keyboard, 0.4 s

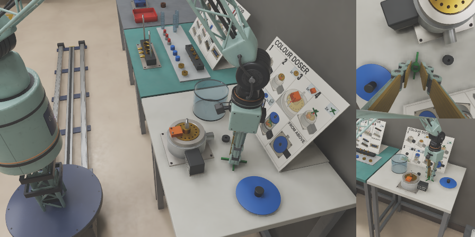R 196 751 635, 0 100 0, 18 0 98, 27. Base. Camera 786, 1 68 73, 100 -1 0

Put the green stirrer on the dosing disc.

> r7 x27
